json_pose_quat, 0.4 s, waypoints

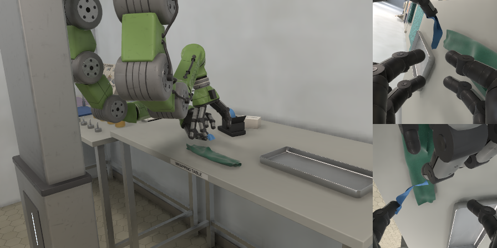R 438 -14 986, 13 -24 -96, 99 0 14, 126, tips 18 -87 141, 18 82 143, -18 49 147, -18 -54 147. L 444 36 966, -5 -96 -26, -34 26 -90, 23, tips 18 19 146, 18 -19 147, -18 -19 147, -18 19 147. Base. Camera -327 -847 1321, 59 76 -27, 78 -62 -4
{"right": {"position": [0.438, -0.014, 0.986], "rotation": [0.134, 0.708, 0.693, -0.039], "gripper": 0.126, "thumb": [0.018, -0.087, 0.141], "index": [0.018, 0.082, 0.143], "middle": [-0.018, 0.049, 0.147], "ring": [-0.018, -0.054, 0.147]}, "left": {"position": [0.444, 0.036, 0.966], "rotation": [0.127, 0.122, -0.784, 0.595], "gripper": 0.023, "thumb": [0.018, 0.019, 0.146], "index": [0.018, -0.019, 0.147], "middle": [-0.018, -0.019, 0.147], "ring": [-0.018, 0.019, 0.147]}, "base": [0.000, 0.000, 0.000]}

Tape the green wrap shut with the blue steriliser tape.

{"right": {"position": [0.438, -0.013, 0.986], "index": [0.018, 0.085, 0.141], "middle": [-0.018, 0.050, 0.146]}, "left": {"position": [0.441, 0.027, 0.966], "rotation": [0.084, 0.071, -0.792, 0.600], "thumb": [0.018, 0.019, 0.147]}}
